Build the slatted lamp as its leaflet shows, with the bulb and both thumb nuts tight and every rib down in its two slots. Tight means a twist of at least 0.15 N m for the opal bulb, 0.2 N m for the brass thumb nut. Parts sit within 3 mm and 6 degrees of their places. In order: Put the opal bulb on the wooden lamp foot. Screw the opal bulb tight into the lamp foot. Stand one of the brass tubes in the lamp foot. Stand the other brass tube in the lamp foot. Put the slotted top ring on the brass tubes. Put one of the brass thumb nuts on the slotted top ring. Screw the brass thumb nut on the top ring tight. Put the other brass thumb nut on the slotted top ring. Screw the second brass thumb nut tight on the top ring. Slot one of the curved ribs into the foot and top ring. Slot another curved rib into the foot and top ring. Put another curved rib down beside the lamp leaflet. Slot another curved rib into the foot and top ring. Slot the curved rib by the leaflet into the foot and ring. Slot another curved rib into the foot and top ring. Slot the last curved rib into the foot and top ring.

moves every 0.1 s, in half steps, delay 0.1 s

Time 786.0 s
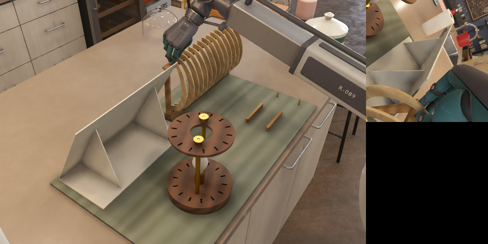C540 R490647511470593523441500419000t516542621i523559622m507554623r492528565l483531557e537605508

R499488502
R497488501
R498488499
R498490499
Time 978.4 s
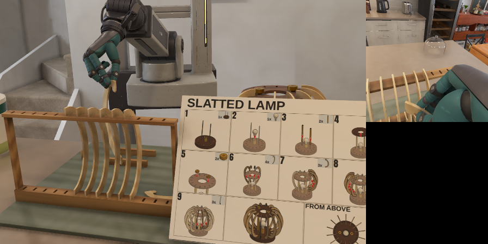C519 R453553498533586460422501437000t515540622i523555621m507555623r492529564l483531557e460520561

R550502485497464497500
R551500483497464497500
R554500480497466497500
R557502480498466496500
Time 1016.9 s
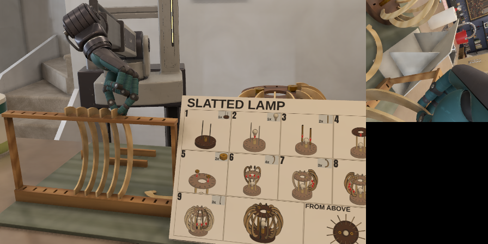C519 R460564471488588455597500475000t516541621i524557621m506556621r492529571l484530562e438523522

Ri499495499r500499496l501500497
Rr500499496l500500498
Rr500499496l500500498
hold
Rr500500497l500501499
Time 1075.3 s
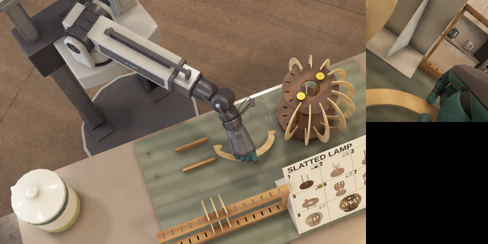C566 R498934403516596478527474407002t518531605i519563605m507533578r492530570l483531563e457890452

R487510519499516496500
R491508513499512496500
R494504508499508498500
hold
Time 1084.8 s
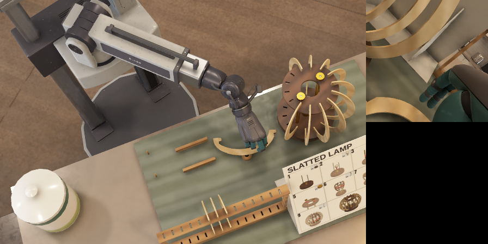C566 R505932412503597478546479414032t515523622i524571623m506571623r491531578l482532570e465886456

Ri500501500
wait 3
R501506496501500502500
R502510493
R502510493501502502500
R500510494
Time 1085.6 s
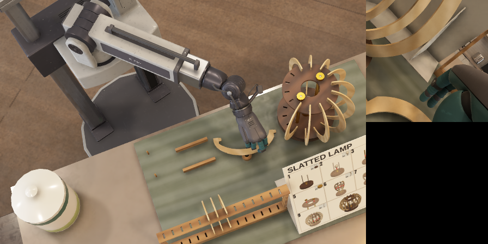C566 R505933411502598478546479414033t515523622i524571623m506571623r492531578l482532570e466887455

R501512496
R500512494
R498512494
R498510494
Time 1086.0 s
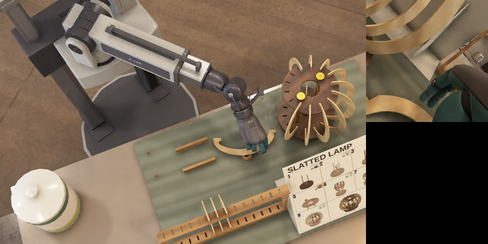C566 R505935411502598478545480413033t515523622i524571623m506571623r492531578l482532570e466889455

R500508494
R501506496
R499506496
hold
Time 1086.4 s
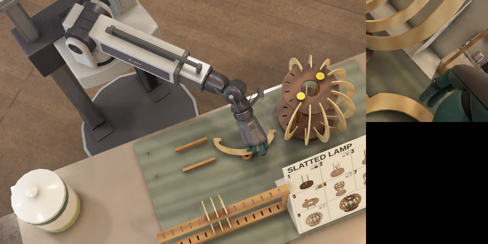C566 R505937410502598478545480413033t515523622i524571623m506571623r492531578l482532570e466890454

R499504498
hold
hold
hold
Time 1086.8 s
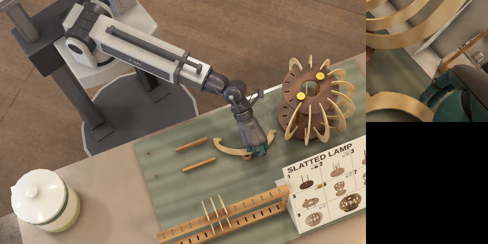C566 R505938410502598478545480413032t515524622i524570623m506571623r492531578l482532570e466891454

Rt500502500i500497500m500498500
Rt500505500i500496500m500496500
Ri500496500m500496500
Rt500504499r500500499l501500500
Rt500499500
Rt499500500i500499500
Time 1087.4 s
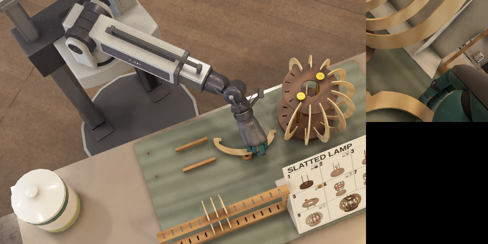C566 R505938410502598478545480413023t515528621i524567623m506567623r492531578l482532570e466891454

Rt500504499i500497499m500497499r500499498l500500499
Rt500499500i500501500m500499500r500500499
Rt500500501i500501500m500501500r499500500l500501501
Rr500500501
Ri500501500
Rt500501500i500500501
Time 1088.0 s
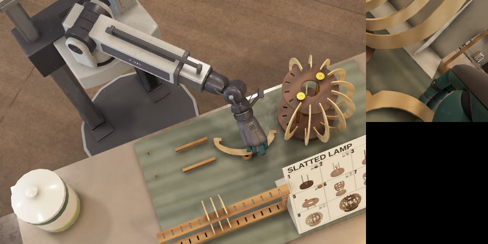C566 R505938410502598478545480413024t515528622i524567623m506567623r491531579l482533570e466891454

hold
Rt500502500i500498500m500498500
R499500496t500505499i500496499r500500499
R501502496t500501499i500499499
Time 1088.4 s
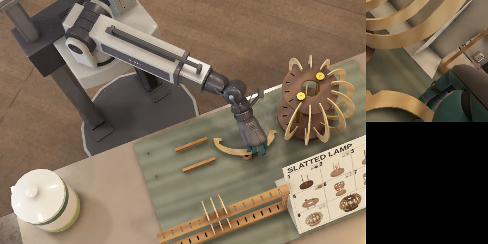C566 R505938410502598478545480413021t515529622i524566623m506566623r492531579l482533570e466891454

Rt500501500i500499500m500499500
Ri499500500
Rt501505499i499498500m500498500r500500499l501500500
Rt501510497i499496499m500496499r500499496l501499497
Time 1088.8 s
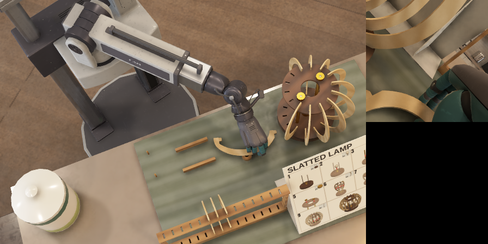C566 R505938410502598478545480413021t515529622i523566623m506565623r492531578l482533570e466891454

Rt501509497l501499496
Rt500506498i500496499r500499496l501499496
Rt500508498i500495499m500495498r500499496l501499496
Rt501510497i500494499m499494498r500499496l501500496
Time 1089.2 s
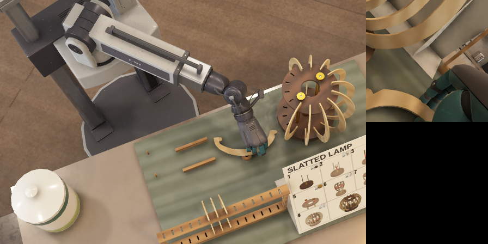C566 R505938410502598478545480413019t515531622i524565623m507565623r492530574l483531566e466891454

Rr500499496l501500496
Rt501511497r500499496l501500496
Rm500495498r500499496l501500496
Rr500499496l501500496
Rr500499496
hold
Rr500500497l500500499
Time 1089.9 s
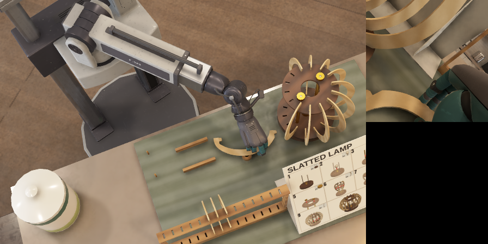C566 R505938410502598478545480413019t515531622i524565623m506565623r492528566l484531558e466891454

R499498498
R499494498
R499490498
R499484498r500501498
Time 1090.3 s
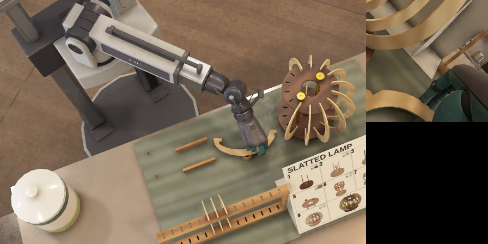C566 R505937410502598478545480413019t515531622i524565623m506565623r492528565l483531557e466890454

R499480498
R499474498
R499472496
R499470496
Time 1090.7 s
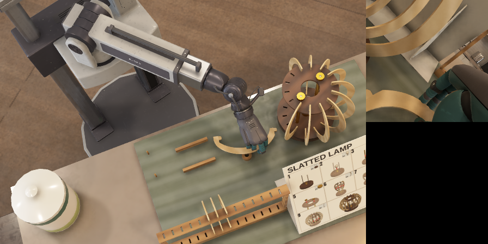C566 R505931410502598478545480413019t515531622i524565623m506565623r492529564l483531556e466886454

R499472498
R498478499
R498486499
R499492496
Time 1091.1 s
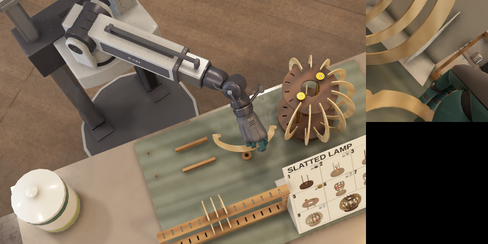C566 R505927410502598478545480413019t515531622i524565623m506565623r492529564l483531556e466882454

hold
hold
hold
B499494500
B495482501
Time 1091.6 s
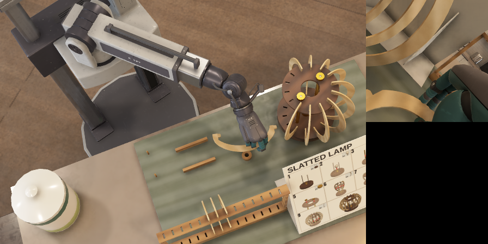C566 R505927410502598478545480413019t515531622i524565623m506565623r492529564l483531556e465882454

B492467502
B490458502
B489457502
B491464501
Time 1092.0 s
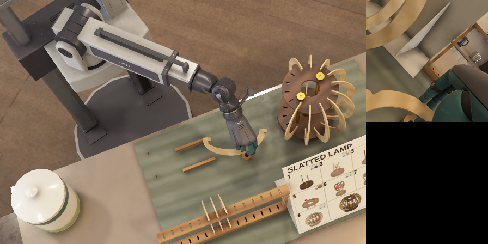C566 R491927405502598478546480413019t515531622i524565623m506565623r492529564l483531556e450882449

B494477501
hold
hold
R504502501
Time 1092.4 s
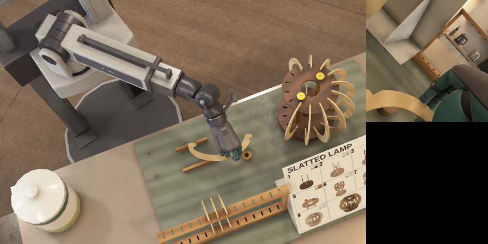C566 R484927403502598478546480414019t515531622i524565623m506565623r492529564l483531556e445882447

hold
hold
hold
hold
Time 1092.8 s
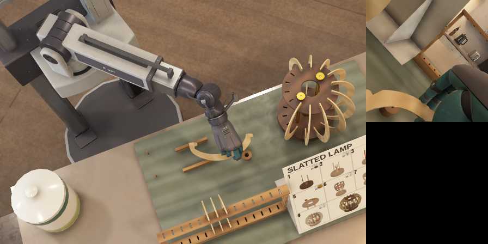C566 R485927403502598478546480414019t515531622i524565623m506565623r492529564l483531556e445882447

R502498499504502499500
R502496501508506498500
R505494503513510494500
R507492504519514492500
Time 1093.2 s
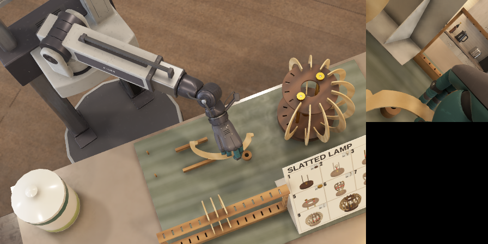C566 R485926404503598483542483411019t515531622i524565623m506565623r492529564l483531556e446880447

R509488508522518491500
R510486512527520492500
R510488512529520491500
R510490512529520491500
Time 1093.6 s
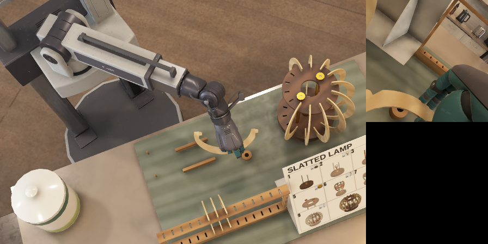C566 R488924407509600500529498404019t515531622i524565623m506565623r492529564l483531556e449875444

R510490512529522491500
R510492512529522491500
R510492512529520493500
R510490512531520493500
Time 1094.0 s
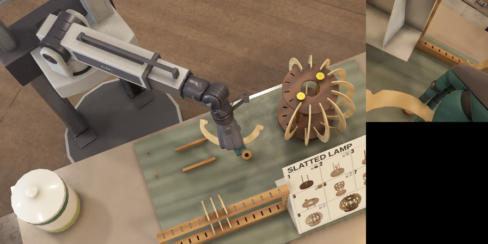C566 R490922411516597518514516402019t515531622i524565623m506565623r492529564l483531556e452871440

R508492512531520493500
R506494513529520493500
R508494514530520495500
R509494516532518495500
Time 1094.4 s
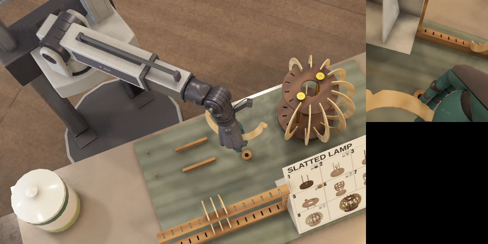C566 R493920416526589538499539408019t515531622i524565623m506565623r492529564l483531556e454868435

R509494516532518497500
R507496517532520497500
R509496516532520497500
R510498518530518497500
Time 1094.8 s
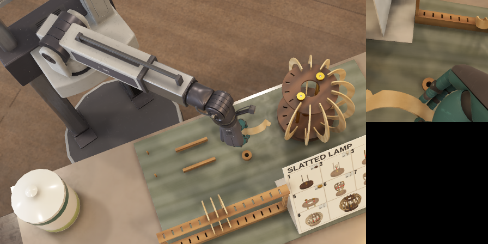C566 R495919420535578552488559420019t515531622i524565623m506565623r492529564l483531556e456866431

R510496520531518499500
R509496522532518501500
R509496522532518501500
R507498523532518501500
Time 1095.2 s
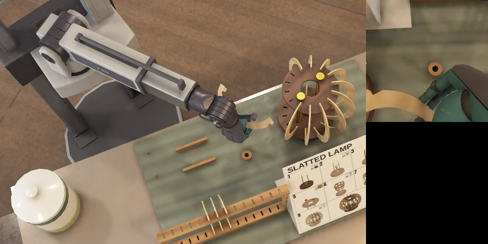C566 R498918425542566562480573435019t515531622i524565623m506565623r492529564l483531556e457867427

R507496525532518501500
R510496526534518502500
R511496528535516504500
R507496525530514503500
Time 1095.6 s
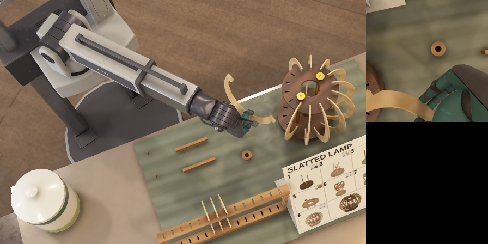C566 R500917432550551570471586457019t515531622i524565623m506565623r492529564l483531556e459869424

R505498515520510503500
hold
hold
hold
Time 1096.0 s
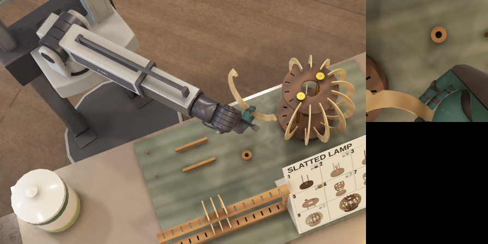C566 R501917434553546572468589466019t515531622i524565623m506565623r492529564l483531556e459870423

R503496511513506502500
R507494525526512505500
R512494532531516507500
R514494531532516509500
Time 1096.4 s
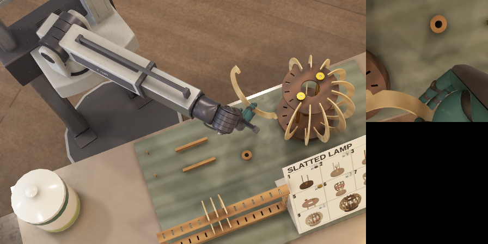C566 R503916440558536573463592485019t515531622i524565623m506565623r492529564l483531556e460871423

R514494531533514511500
R512494532534512511500
R510494534534512511500
R512492534533512511500
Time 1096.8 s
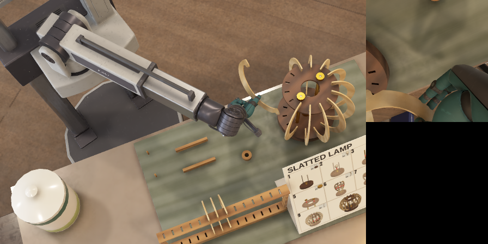C566 R506914446562524575456589508019t515531622i524565623m506565623r492529564l483531556e463875422

R512490534533510513500
R514490533533510513500
R515490535531510514500
R515492535532508516500
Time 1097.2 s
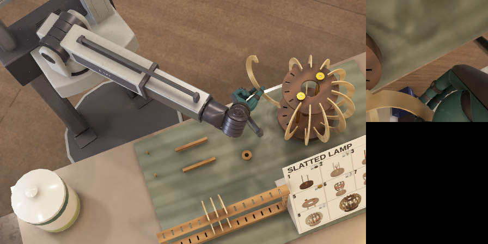C566 R509912454566513574449580531019t515531622i524565623m506565623r492529564l483531556e466879423

R519494534532506516500
R520496534532506517500
R522498533532506517500
R523500529532506517500
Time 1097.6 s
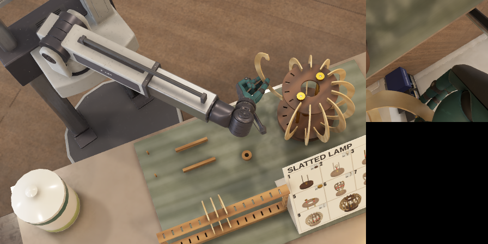C566 R514911462569505572442564551019t515531622i524565623m506565623r492529564l483531556e472885425

R523506520531504520500
R523514514529502521500
R522516504522500516500
R520516496516500510500
